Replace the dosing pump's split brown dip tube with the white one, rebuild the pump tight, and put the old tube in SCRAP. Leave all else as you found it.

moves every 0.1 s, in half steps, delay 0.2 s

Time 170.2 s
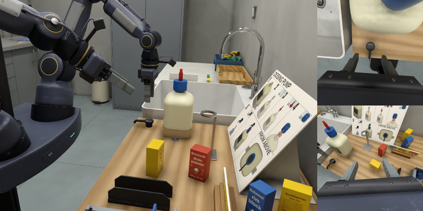C520 R481550415575561526533500405066e375479367 L492588499500600500483500401061e433481521

L498586501
L498570501
L497550499
L498532501
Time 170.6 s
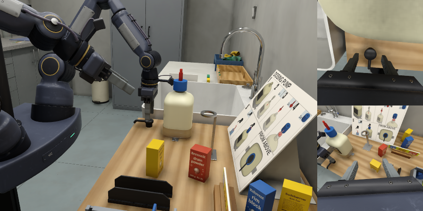C520 R481550415575561526533500405066e375479366 L492606499500600500483500401061e445487520

L498520501
L498514501
L498508501
L498504501
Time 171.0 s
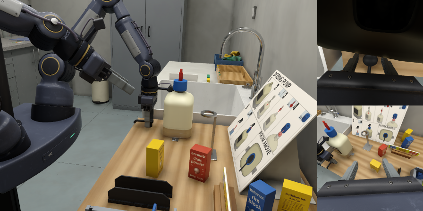C520 R481550415575561526533500405066e375479366 L492613499500600500483500401061e450491519

hold
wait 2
L500498500500500500460
L500498500500500500460
L497498499500500500460
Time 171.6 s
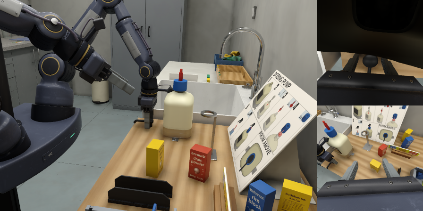C520 R481550415575561526533500405066e375479366 L492614499500600500483500402061e451491518

hold
hold
L498498501500500500460
L498498501500500500463
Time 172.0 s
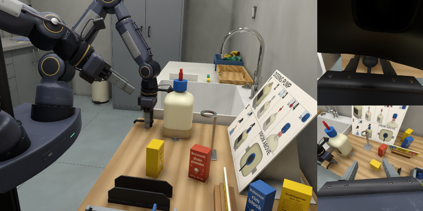C520 R481550415575561526533500405066e375479366 L492614499500600500483500402048e451491518

hold
hold
L500500500
hold
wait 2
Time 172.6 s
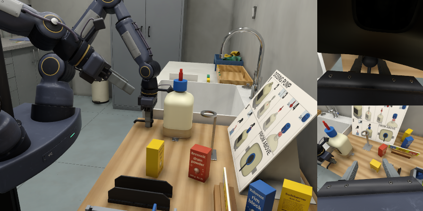C520 R481550415575561526533500405066e375479366 L492614499500600500483500402037e451491519

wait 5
L497500499
hold
hold
L498494501
L498488501
L498478501
L498468501
L497444499
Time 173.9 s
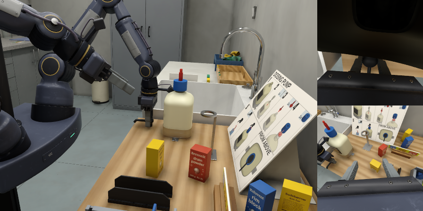C520 R481550415575561526533500405066e375479366 L492613499500600500483500401037e451491519

L497422499
L497410499
L497412499
L497410499
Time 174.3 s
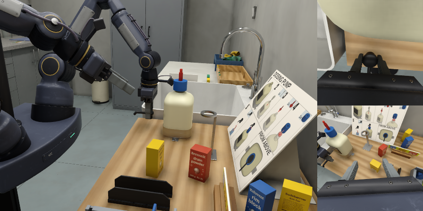C520 R481550415575561526533500405066e375479366 L492602499501600500483500401037e443486520

L497412499
L497412499
L497410499
L498408501
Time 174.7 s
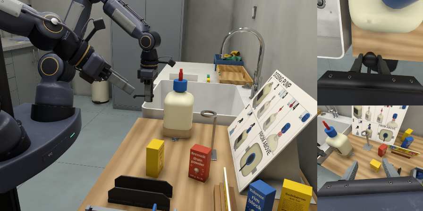C520 R481550415575561526533500405066e375479367 L492584498501600500483500402037e431481522

L500410500
L500412500
L500410500
L504412499
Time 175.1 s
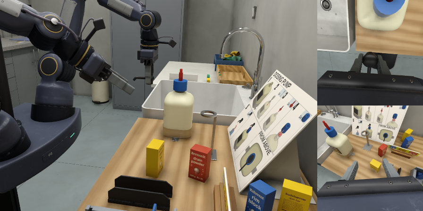C520 R481550415575561526533500405066e375479367 L492565498501600500483500402037e423479524

L515420494
L541444484
L563466475
L579486471
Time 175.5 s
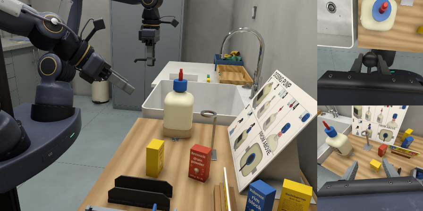C520 R481550415575561526533500405066e375479367 L493548498500600500483500401037e420478524

L585496471
L583502472
L578506474
L555514481
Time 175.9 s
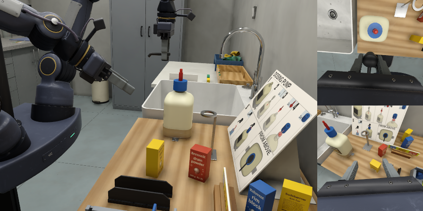C520 R481550415575561526533500405066e375479367 L508543492500600500483500402037e435481518

L530520488
L511516496
L502510499
hold
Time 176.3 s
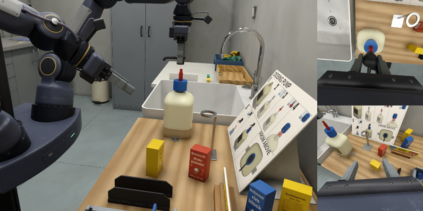C520 R481550415575561526533500405066e375479366 L520545488500600500483500402037e446486513

hold
hold
L497500499
L499502496
L499504496
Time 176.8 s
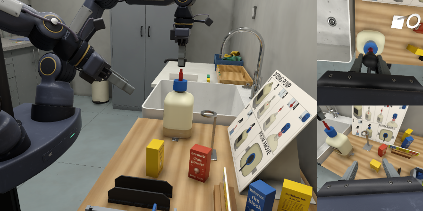C520 R481550415575561526533500405066e375479366 L521547488500600500483500401037e447487513

L499506498
L498506501
L498506501
L498506501
